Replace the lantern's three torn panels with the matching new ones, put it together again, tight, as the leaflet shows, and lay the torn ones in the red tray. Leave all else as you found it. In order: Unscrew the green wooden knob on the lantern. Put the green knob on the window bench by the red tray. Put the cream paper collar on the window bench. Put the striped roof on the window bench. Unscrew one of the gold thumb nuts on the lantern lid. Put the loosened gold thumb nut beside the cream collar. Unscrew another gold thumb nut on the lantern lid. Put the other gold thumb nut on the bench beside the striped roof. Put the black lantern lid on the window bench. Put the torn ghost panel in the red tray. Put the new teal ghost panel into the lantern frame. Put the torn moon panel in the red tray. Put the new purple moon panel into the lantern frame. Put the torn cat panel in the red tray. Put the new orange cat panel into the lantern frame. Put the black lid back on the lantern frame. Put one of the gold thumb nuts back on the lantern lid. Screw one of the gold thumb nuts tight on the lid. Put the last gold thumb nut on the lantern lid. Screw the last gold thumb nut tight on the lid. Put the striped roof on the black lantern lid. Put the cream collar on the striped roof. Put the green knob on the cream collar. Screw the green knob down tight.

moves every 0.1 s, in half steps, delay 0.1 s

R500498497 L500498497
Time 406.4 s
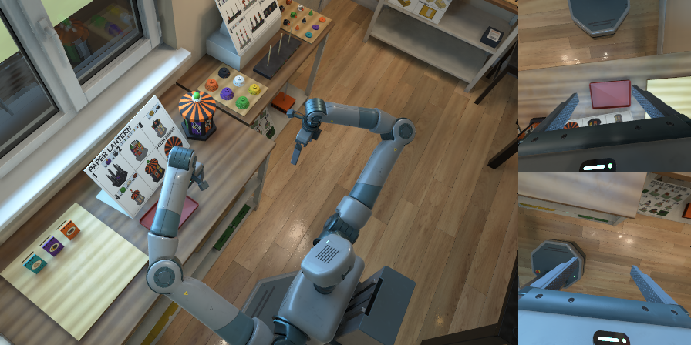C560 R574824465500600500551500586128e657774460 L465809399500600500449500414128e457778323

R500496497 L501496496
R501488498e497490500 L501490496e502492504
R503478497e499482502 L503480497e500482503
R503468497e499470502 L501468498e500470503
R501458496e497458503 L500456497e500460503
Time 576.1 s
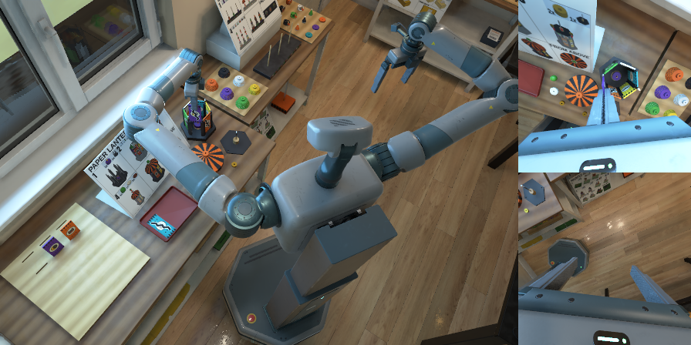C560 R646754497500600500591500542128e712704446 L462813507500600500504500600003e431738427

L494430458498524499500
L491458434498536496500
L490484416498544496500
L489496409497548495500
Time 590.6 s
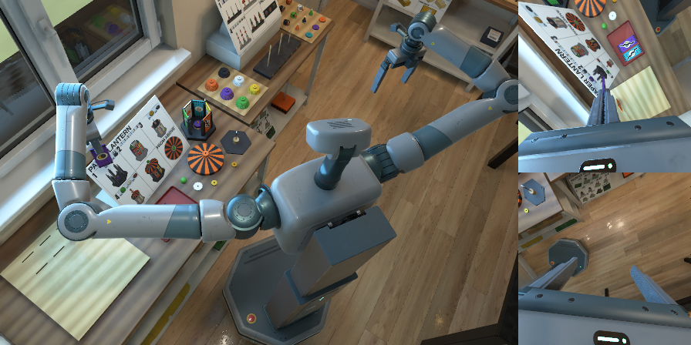C560 R646754497500600500591500542128e711704446 L394774426499600499549500413003e405741349

L601506613501522498500e505464596
L603510614501522498500e510468603
L603512614501522498500
L601518615500522500500
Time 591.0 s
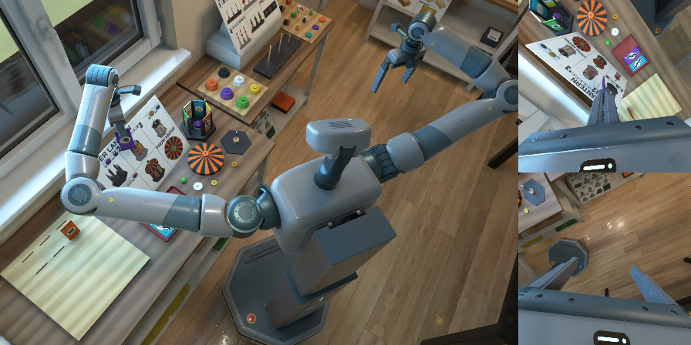C560 R646754497500600500591500542128e711704446 L410775445500600499538500407003e405735365

L600524614502522501500
L599534616502522501500
L598540613503524500500
L597548612501524498500
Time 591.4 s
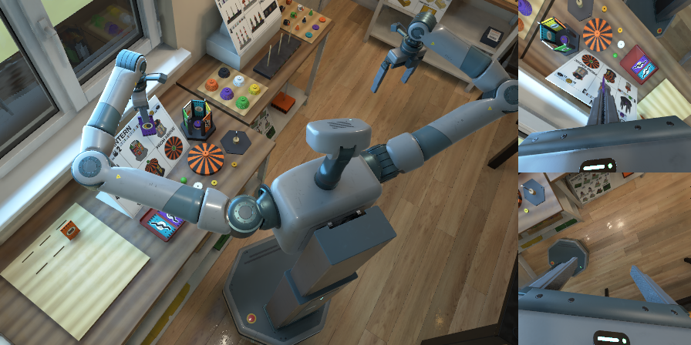C560 R646754497500600500591500542128e711705446 L426779463499600499526499403003e409733384

L594554609501522498500
L594558606501522498500
L592558605503522500500e554518612
L593558603503522500500
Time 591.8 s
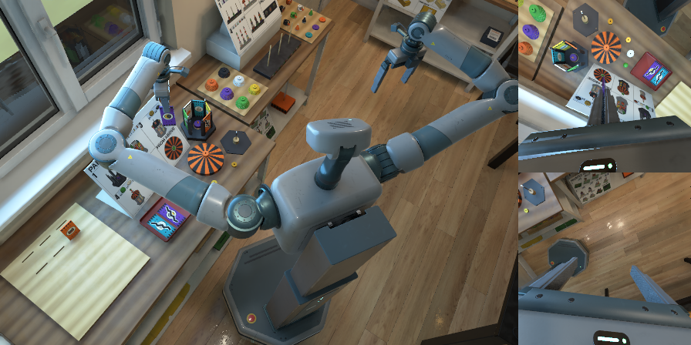C560 R646754497500600500591500542128e711705446 L441787482500600499513499401003e415736403

L590560601503522500500
L581568593503520500500
L566576580502518501500
L542580552
